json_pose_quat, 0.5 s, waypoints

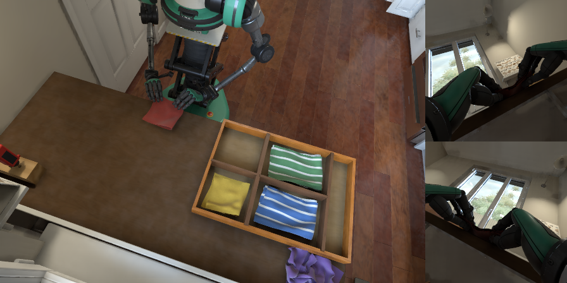R 408 -41 753, 82 53 -24, 20 13 97, 0, tips 16 36 125, 22 50 126, 5 49 126, -13 47 122, -27 49 110. L 409 41 751, 82 -52 -24, -20 13 -97, 0, tips 16 -36 126, 23 -51 126, 5 -51 126, -13 -49 122, -27 -49 109. Base. Camera 1083 360 1764, -47 -8 -88, -30 95 7
{"right": {"position": [0.408, -0.041, 0.753], "rotation": [0.294, 0.377, 0.691, 0.543], "gripper": 0.000, "thumb": [0.016, 0.036, 0.125], "index": [0.022, 0.050, 0.126], "middle": [0.005, 0.049, 0.126], "ring": [-0.013, 0.047, 0.122], "little": [-0.027, 0.049, 0.110]}, "left": {"position": [0.409, 0.041, 0.751], "rotation": [0.295, -0.378, 0.692, -0.540], "gripper": 0.000, "thumb": [0.016, -0.036, 0.126], "index": [0.023, -0.051, 0.126], "middle": [0.005, -0.051, 0.126], "ring": [-0.013, -0.049, 0.122], "little": [-0.027, -0.049, 0.109]}, "base": [0.000, 0.000, 0.000]}

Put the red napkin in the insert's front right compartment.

{"right": {"position": [0.409, -0.041, 0.762], "rotation": [0.281, 0.385, 0.696, 0.537], "gripper": 0.001, "thumb": [0.019, 0.068, 0.110], "index": [0.019, 0.032, 0.117], "middle": [0.005, 0.039, 0.121], "little": [-0.027, 0.048, 0.110]}, "left": {"position": [0.409, 0.041, 0.761], "rotation": [0.283, -0.387, 0.696, -0.535], "thumb": [0.019, -0.072, 0.110], "index": [0.019, -0.032, 0.118], "middle": [0.005, -0.041, 0.121], "ring": [-0.012, -0.047, 0.122]}}
